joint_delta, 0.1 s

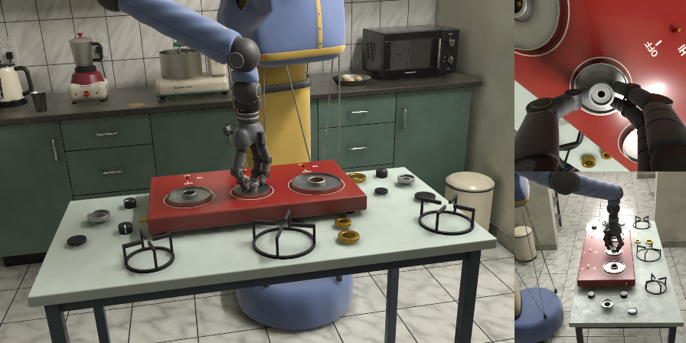R joints 87 61 -113 106 -66 -9 13, 653 -446 91, -1 -1 -100, -52 85 0, 34, tips 0 -29 176, 15 28 177, -15 28 177. Torso joints 874. Base. Camera 1953 -950 632, -87 35 -34, 39 92 -5

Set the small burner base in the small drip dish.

R497499500498503499498486t500509497i500494499m500494499 B500500500
